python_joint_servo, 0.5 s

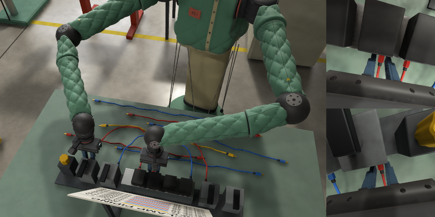R joints 73 40 -83 86 -111 72 -146, 927 -224 918, 25 6 -97, 22 -98 -1, 21. L joints 85 29 -101 92 -111 73 -99, 865 60 918, 25 6 -97, 22 -98 0, 21. Torso joints 755. Base. Camera 1284 293 1991, -55 -25 -79, -41 91 0
right.servo_j([1.273, 0.703, -1.448, 1.501, -1.941, 1.260, -2.540])
right.gripper.move(0.021)
left.servo_j([1.477, 0.501, -1.771, 1.608, -1.940, 1.278, -1.723])
left.gripper.move(0.021)
torso.move(0.755)
base.move(0.000, 0.000, 0.000)

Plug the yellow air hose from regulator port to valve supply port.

right.servo_j([1.296, 0.740, -1.436, 1.586, -1.956, 1.316, -2.398])
left.servo_j([1.520, 0.558, -1.757, 1.724, -1.922, 1.356, -1.580])
